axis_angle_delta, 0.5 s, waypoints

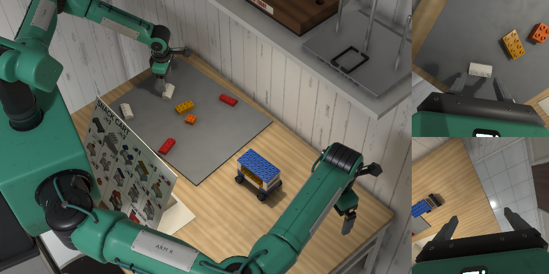R 655 -411 321, 0 0 -100, 0 -100 0, 110. L 530 452 71, -1 1 -100, -63 -78 0, 63. Base. Camera 117 -1002 1580, 22 59 -78, 90 -42 -6

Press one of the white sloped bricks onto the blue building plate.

right position: 0.0 0.0 0.0
left position: 0.1 -0.2 -0.4; rotation: 0.53 -0.84 0.14 0.1
base: 0.1 0.1 0.0
